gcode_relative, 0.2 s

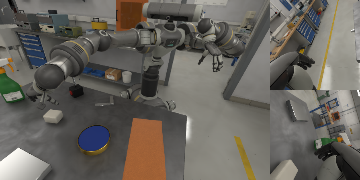R 434 -755 116, -42 13 -90, -50 -86 11, 78, tips 13 -6 104, 18 85 105, 3 84 105, -11 85 102, -24 85 88. L 542 -1 228, 0 0 -100, -100 0 0, 81, tips 13 10 103, 18 -89 104, 3 -90 105, -11 -90 102, -24 -88 86. Camera 953 -603 453, -76 37 -53, 40 91 6

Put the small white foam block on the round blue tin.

T1 G91 G1 X-0.2 Y0.1 Z-1.0
